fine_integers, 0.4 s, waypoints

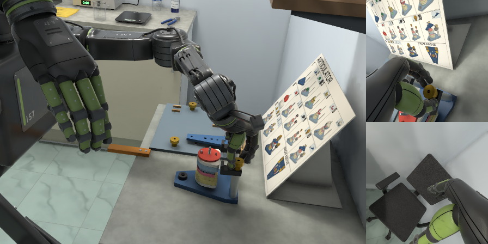R 357 -310 378, 0 0 -100, 86 -51 0, 96, tips 15 -12 123, 21 106 124, 4 106 125, -13 107 122, -28 104 102. L 581 43 122, 0 -2 -100, -57 -82 2, 30, tips 15 -24 125, 23 -69 125, 6 -69 125, -10 -40 66, -22 -39 59. Base. Camera 583 -726 645, -16 85 -49, 97 22 7
35684,-30970,37847,27249,15615,1,9600,1496,-1198,12308,2111,10566,12424,396,10619,12530,-1254,10669,12162,-2815,10436,10223,58084,4342,12168,29852,-9244,30,2970,1479,-2408,12497,2347,-6867,12517,642,-6890,12550,-986,-4017,6626,-2158,-3908,5910,0,0,0

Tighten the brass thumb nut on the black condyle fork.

35644,-30941,37887,27244,15616,11,9600,1493,-1193,12310,2112,10562,12425,393,10616,12531,-1256,10666,12164,-2816,10434,10224,57991,4246,12271,30995,-4091,-64,1799,1491,-3129,12397,2347,-6467,12517,642,-6390,12550,-993,-3984,6595,-2137,-3900,5914,38,-12,1
